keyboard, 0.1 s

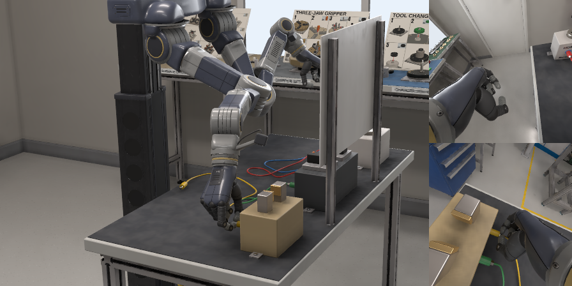R 32 631 1494, 33 94 6, -55 24 -80, 0, tips 15 40 105, 18 59 108, 6 45 63, -10 42 56, -22 41 52. L 335 516 2407, -1 97 -26, -100 0 3, 10, tips 17 -29 107, 18 -65 108, 6 -43 74, -10 -40 66, -21 -39 59. Base. Camera 1519, -1 28 96, 100 3 0

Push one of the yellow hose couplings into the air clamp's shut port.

-
